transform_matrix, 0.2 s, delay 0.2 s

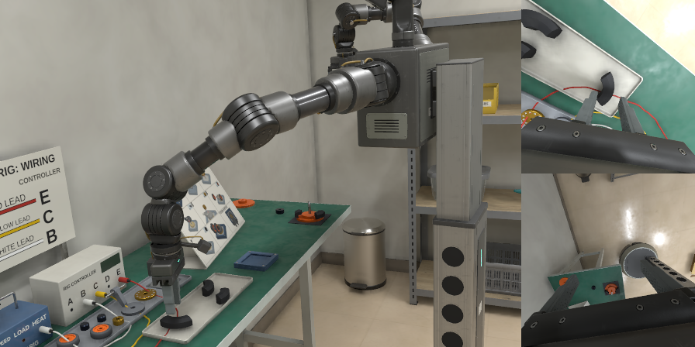R 424 -447 444, 0 0 -100, -99 -16 0, 110. L 362 763 67, 0 0 -100, -44 90 0, 38. Base. Camera -437 1592 631, 52 -82 -23, -85 -52 -8
right matrix: 0.163 -0.987 -0.001 0.424 -0.987 -0.163 0.002 -0.447 -0.002 0.001 -1.000 0.444; gripper: 0.110
left matrix: -0.899 -0.438 0.004 0.362 -0.438 0.899 0.001 0.763 -0.004 -0.001 -1.000 0.067; gripper: 0.038
base: 0.000 0.000 0.000

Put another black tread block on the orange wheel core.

right matrix: 0.163 -0.987 -0.001 0.424 -0.987 -0.163 0.002 -0.447 -0.002 0.000 -1.000 0.444
left matrix: -0.903 -0.429 -0.003 0.363 -0.429 0.903 -0.004 0.762 0.005 -0.003 -1.000 0.034
